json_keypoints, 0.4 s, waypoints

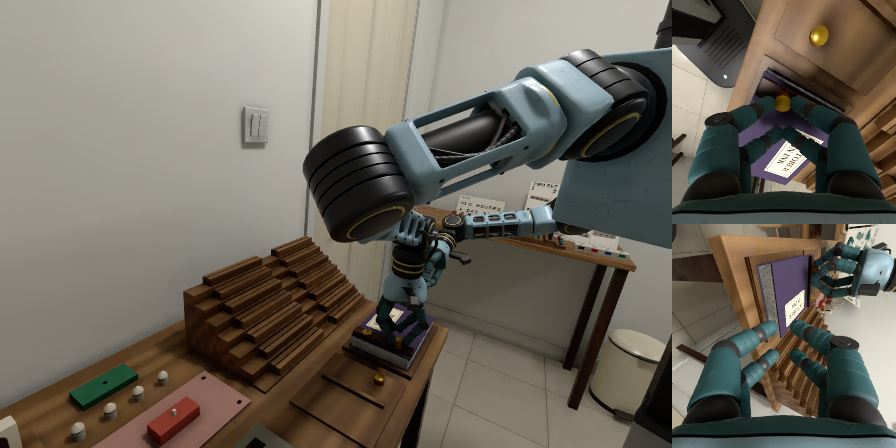R 407 32 89, -25 85 -47, -13 45 88, 12, tips 18 -14 131, 19 14 131, -19 14 131, -19 -14 131. L 285 230 64, 0 0 -100, 60 80 0, 13, tips 19 13 130, 19 -16 130, -19 -7 128, -19 6 127. Base. Camera -101 684 454, 78 -56 -28, -56 -83 8
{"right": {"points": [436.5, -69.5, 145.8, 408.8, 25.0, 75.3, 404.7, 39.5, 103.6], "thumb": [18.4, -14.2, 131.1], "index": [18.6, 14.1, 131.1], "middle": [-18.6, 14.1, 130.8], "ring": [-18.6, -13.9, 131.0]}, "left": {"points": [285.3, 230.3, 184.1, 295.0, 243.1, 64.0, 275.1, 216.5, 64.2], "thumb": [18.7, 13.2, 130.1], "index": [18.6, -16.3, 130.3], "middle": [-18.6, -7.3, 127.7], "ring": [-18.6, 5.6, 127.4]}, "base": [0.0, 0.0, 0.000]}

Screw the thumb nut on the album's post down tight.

{"right": {"points": [436.2, -69.7, 146.0, 408.6, 24.7, 75.3, 404.4, 39.3, 103.9], "thumb": [18.4, -14.1, 131.2], "index": [18.6, 14.4, 131.2], "middle": [-18.6, 14.5, 130.9], "ring": [-18.6, -14.3, 131.1]}, "left": {"points": [267.5, 222.2, 184.4, 277.4, 220.3, 64.4, 257.6, 222.9, 64.4], "thumb": [18.7, -8.1, 118.9], "index": [18.6, 17.5, 111.3], "middle": [-18.6, 16.4, 113.0], "ring": [-18.6, -18.0, 112.7]}}
